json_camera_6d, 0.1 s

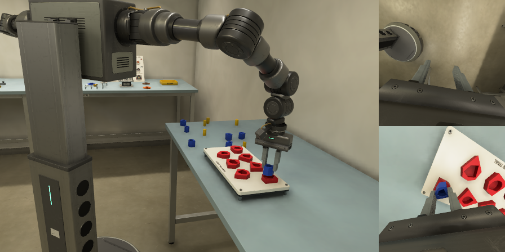R 276 136 956, -5 95 30, -82 -21 53, 28. L -714 -187 1609, -5 95 31, -12 -31 94, 56. Base. Camera 1357, 4 -95 -31
{"right": {"position": [0.276, 0.136, 0.956], "rotation": [-0.572, 0.225, -0.789, -0.819, -0.211, 0.534], "gripper": 0.028}, "left": {"position": [-0.714, -0.187, 1.609], "rotation": [-0.992, -0.009, -0.129, -0.120, -0.312, 0.943], "gripper": 0.056}, "base": [0.000, 0.000, 0.000]}

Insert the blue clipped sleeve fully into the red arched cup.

{"right": {"position": [0.279, 0.138, 0.961], "rotation": [-0.572, 0.226, -0.789, -0.819, -0.211, 0.533], "gripper": 0.024}, "left": {"position": [-0.714, -0.187, 1.609], "rotation": [-0.992, -0.010, -0.129, -0.120, -0.312, 0.943], "gripper": 0.056}, "base": [0.000, 0.000, 0.000]}
